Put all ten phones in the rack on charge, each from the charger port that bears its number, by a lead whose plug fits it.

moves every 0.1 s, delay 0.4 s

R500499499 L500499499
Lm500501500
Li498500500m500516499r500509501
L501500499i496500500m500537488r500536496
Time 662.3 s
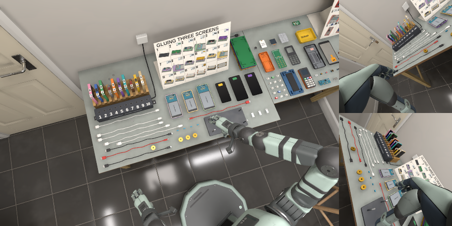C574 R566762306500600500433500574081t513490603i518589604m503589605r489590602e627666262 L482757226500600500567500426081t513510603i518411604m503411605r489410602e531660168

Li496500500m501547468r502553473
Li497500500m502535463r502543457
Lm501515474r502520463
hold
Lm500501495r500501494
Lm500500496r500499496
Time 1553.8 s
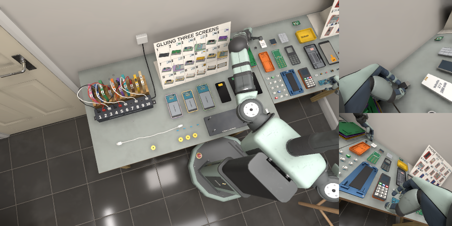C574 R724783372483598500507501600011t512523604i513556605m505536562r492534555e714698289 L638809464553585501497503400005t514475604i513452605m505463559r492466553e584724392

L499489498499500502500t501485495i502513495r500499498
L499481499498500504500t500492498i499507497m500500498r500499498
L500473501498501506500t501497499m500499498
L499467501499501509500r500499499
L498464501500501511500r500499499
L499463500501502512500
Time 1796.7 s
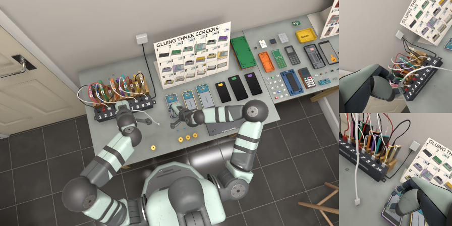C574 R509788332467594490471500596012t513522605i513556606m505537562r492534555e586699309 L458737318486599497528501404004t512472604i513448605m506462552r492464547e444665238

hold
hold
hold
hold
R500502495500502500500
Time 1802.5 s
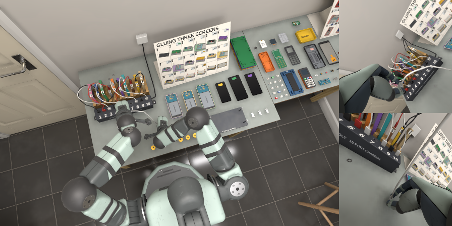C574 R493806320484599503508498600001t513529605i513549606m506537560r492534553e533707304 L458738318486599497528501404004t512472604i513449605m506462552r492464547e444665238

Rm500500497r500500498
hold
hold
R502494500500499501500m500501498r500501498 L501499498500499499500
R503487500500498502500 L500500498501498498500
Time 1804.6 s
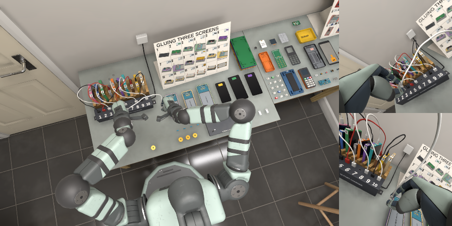C574 R498776338467594495486501599002t513529604i513549605m506538553r492536547e572692307 L457743323506599512550507414004t512472604i513449605m506462552r492464547e437669241

R493483527500496504500 L507516507506492492500e499511518
R492485526499496503500 L507518508506492492500
R492488526499496503500 L507519508506492493500
R492490526500496503500 L506519507506491493500
R490493527 L507520507507491492500
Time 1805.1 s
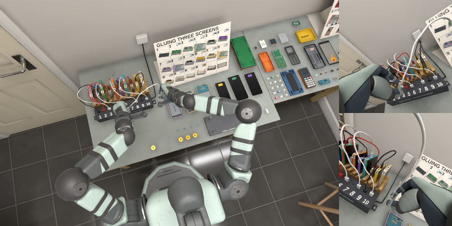C574 R494766353461592491476500597002t513529604i513549605m506538553r492536547e577694308 L458751327518596524563508423004t512472604i513449605m506462552r492464547e435673247

R486494528t502509497 L508522507507491491500
R481495527500500501500 L508524508507491491500
R478496524 L507525510507491491500
R477498516 L508525510506492492500
R477500509 L509524509505493494500
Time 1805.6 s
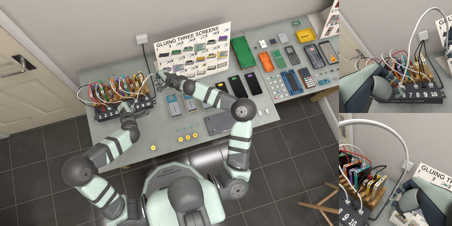C574 R490761366458590487471500596002t513529604i513549605m506538553r492536547e573697310 L462760331525590536574506433004t512472604i513449605m506462552r492464547e437678255

R477503502 L509522507504495495500
R478506498 L508518505503496497500
R482507496 L505513503
R488506496 L504508502
R494503497
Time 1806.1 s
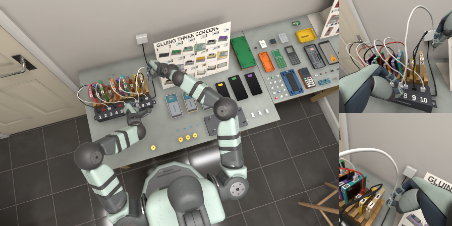C574 R479760377457589487471500596002t513529604i513549605m506538553r492536547e558702311 L466772337531581549584501445004t512472604i513449605m506462552r492464547e442686267

hold
hold
hold
hold
hold
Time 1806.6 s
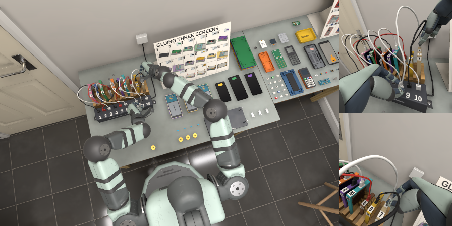C574 R470763376457589487471500596002t513529604i513549605m506538553r492536547e550705311 L469779340532579553585500448004t512472604i513449605m506462552r492464547e445691272

Lt500490497i502511496
hold
hold
R501499499
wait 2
L497500497500501499500
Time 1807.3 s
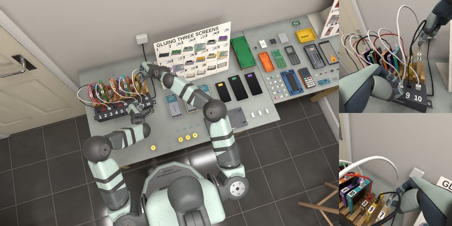C574 R470763376457589487471500596002t513529604i513549605m506538553r492536547e550705311 L469779340532579553585501448004t511472604i513449605m506462552r492464547e445691272

L493500496500502499500
L487500496500504500500
L483500495500505500500
L479501494500506500500
L478500494501506500500
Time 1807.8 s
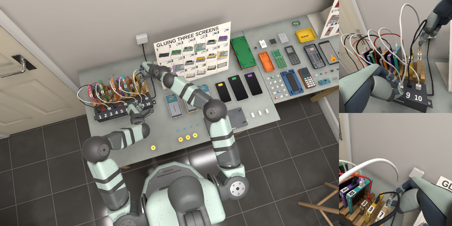C574 R471763376457589487471500596002t513529604i513549605m506538553r492536547e550705311 L468779339533579552585500447004t510472604i513449605m506462552r492464547e444691272

L477500494501506500500
L477501494500507500500t503490497e466509480
L480502494500507500500
Rt500508498 L482502495500506500500
L486500497500504500500
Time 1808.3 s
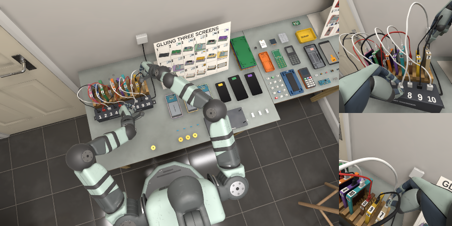C574 R470763376457589487471500596002t513529604i513549605m506538553r492536547e550705311 L458779337537579549580500440004t510472604i513449605m506462552r492464547e432692265

L490499498500503500500
hold
L499499499
hold
hold
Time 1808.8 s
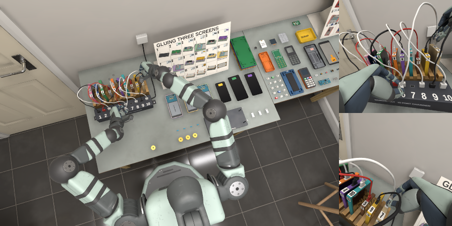C574 R470763376457589487471500596002t513529605i513549605m506538553r492536547e550705311 L449780335542579545573500432004t512473605i513449605m506462552r492464547e418695256

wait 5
L502500499
hold
hold
hold
R501500498501500500500
R501501498502500501500
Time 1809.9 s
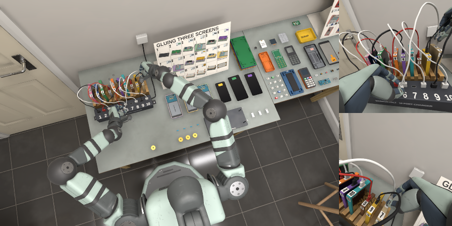C574 R470763376457589487471500596002t513529605i513549605m506538553r492536547e550705311 L448781335542579545573500431004t512473605i513449605m506462552r492464547e417695254

R502501498
R502501499501500502500
R501501498502500502500
R501502498t502509497e504507503
R502501499501500501500
hold
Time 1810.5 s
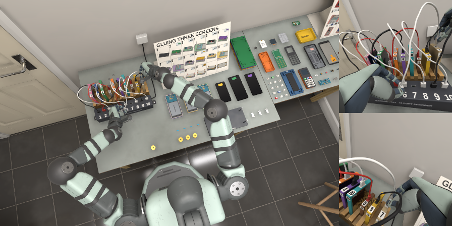C574 R470764376456589489471498596002t513529605i513549605m506538553r492536547e551705311 L448781335542579545573500431004t512473605i513449605m506462552r492464547e417695254

hold
hold
hold
hold
hold
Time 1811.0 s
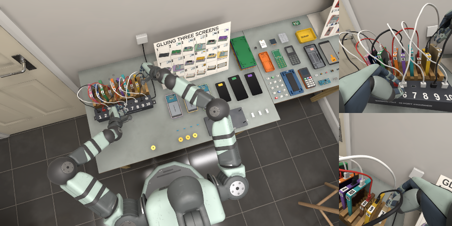C574 R470765376455589490471495596002t514529604i513549605m506538553r492536547e553707312 L448781335542579545573500431004t512473605i513449605m506462552r492464547e417695254

hold
R501500498
hold
R501501499
hold
R501501499
hold
R501501499t500508498
R501502499
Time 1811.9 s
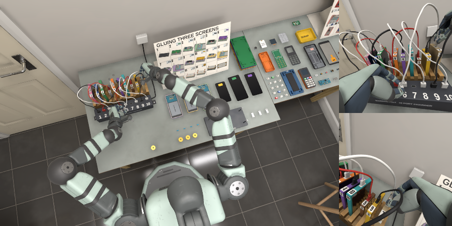C574 R470765376455589490471495596002t514529604i513549605m506538553r492536547e553707312 L448781335542579545573500431004t512473605i513449605m506462552r492464547e417695254

R500502499
hold
R501499499
hold
hold
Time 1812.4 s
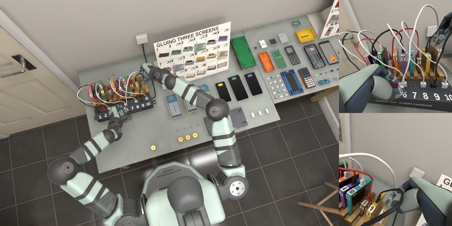C574 R470766376455589490471495596002t514529605i513549605m506538553r492536547e553707312 L448781335542579545573500431004t512473605i513449605m506462552r492464547e417695254

hold
hold
hold
R501500499t500511496i502489496
R501501499t500513496i502488496
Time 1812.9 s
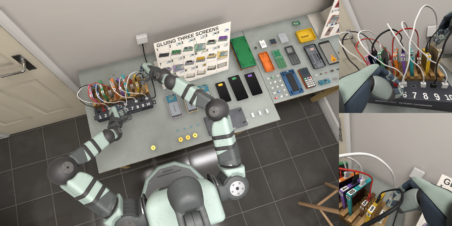C574 R470765376455589490471496596002t514529605i513549605m506538553r492536547e553707312 L448781335542579545573500431004t512473605i513449605m506462552r492464547e417695254

R501502499i502487495
R501503499
hold
R502503499
hold
R501504499
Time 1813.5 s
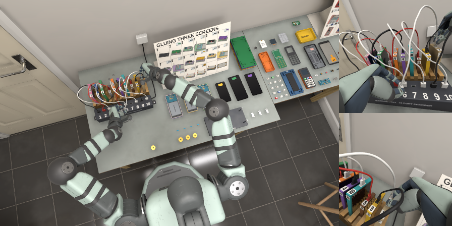C574 R470766376454589491471495596001t514529605i513549605m506538553r492536547e553707313 L448780335542579545573500431004t512473605i513449605m506462552r492464547e417695254

hold
R501504498
hold
hold
hold
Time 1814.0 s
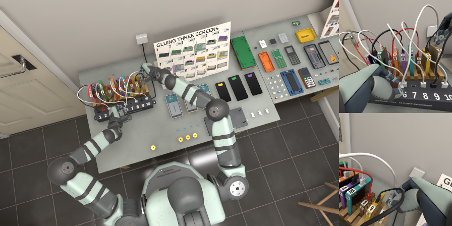C574 R470766376454588491471495596001t514529605i513549605m506538553r492536547e553708313 L448780335542579545573500431004t512473605i513449605m506462552r492464547e417695254

R501504499
hold
hold
hold
Rt499513495
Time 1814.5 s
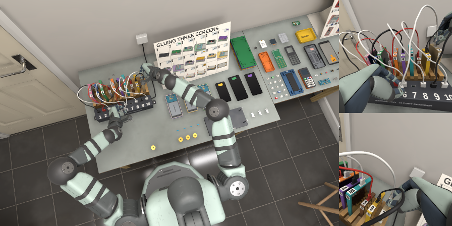C574 R470766376454588491471495596001t514529605i513549605m506538553r492536547e553708313 L448781335542579545573500431004t512473605i513449605m506462552r492464547e417695254

R502505498t500520492i504480491
R502506498t500522491i504478490
R502507499
Ri504478489
R501507498
R501507498
R502508499
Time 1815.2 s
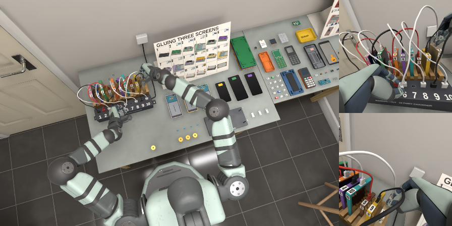C574 R470766376454588491471495596001t514530604i514549605m506538553r492536547e553708313 L448780335542579545573500431004t512473605i513449605m506462552r492464547e417695254

R502508499
Lt501489497i501509497
R501507499
hold
R501507498
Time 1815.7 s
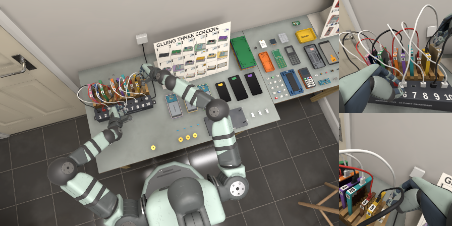C574 R470767376454588491471495596001t514530604i515548605m506538553r492536547e553708313 L448780334542579545573500431004t512473605i513449605m506462552r492464547e417695254

R501508498
hold
hold
R502509499
hold
hold
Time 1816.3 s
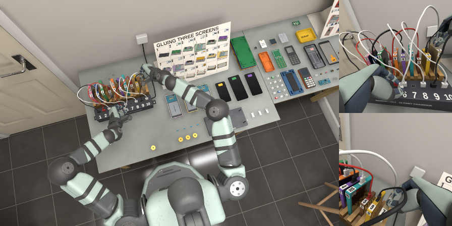C574 R470768376454588491471495596001t513530604i515548605m506538553r492536547e553709313 L448780334542579545573500431004t511473605i513449605m506462552r492464547e417695254

R501509498
hold
hold
R501501499500500499500
R501502498t501517493i502484493
Rt500506498i500494498
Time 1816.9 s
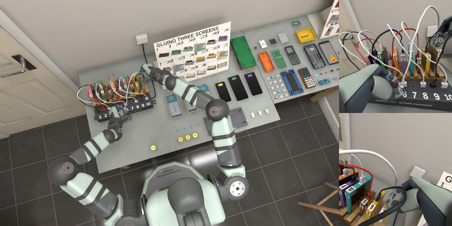C574 R470768376454588491471495596001t513530604i515548605m506538553r492536547e553709313 L448780334542579545573500431004t511473605i513449605m506462552r492464547e417695254

R502502498t501500500i499500500
R502501498t499499500i499500500
Rt500499500i500500499
Rt500499500
Rt500497500i500502500
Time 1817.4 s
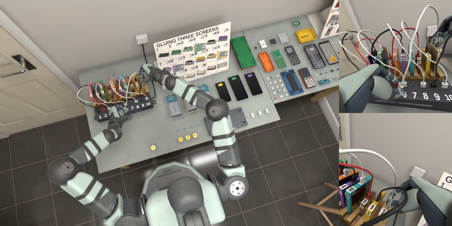C574 R470768376454588491471495596002t514529604i515549605m506538553r492536547e553708313 L448781335542579545573500431004t511473605i513449605m506462552r492464547e417695254

Rt499493500i499506500m500499503r500499502
Rt499495500i498507500m500500505r500499504
R501499499500500500500m500500505r500499504
Ri499501500m499500505r500499505
Rm499500502r500499505
